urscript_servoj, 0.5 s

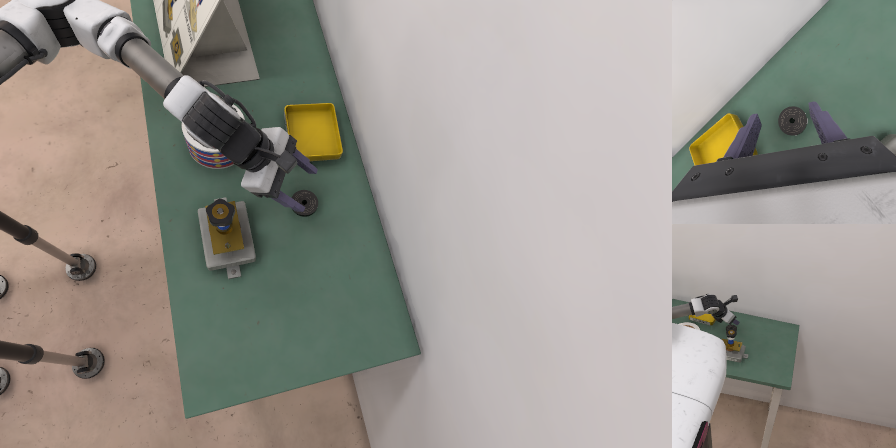R joints -56 83 84 117 120 66 -30, 816 -67 82, 62 -25 -75, -51 -85 -14, 68. Torso joints 555. Camera 683 -390 805, 22 31 -92, 96 -25 15
servoj([-0.9814, 1.4531, 1.4621, 2.0339, 2.0913, 1.1501, -0.5198])
rq_move(98)
set_torso([0.555])

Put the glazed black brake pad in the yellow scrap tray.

servoj([-1.0060, 1.3181, 1.5216, 2.0367, 2.2598, 1.1040, -0.7184])
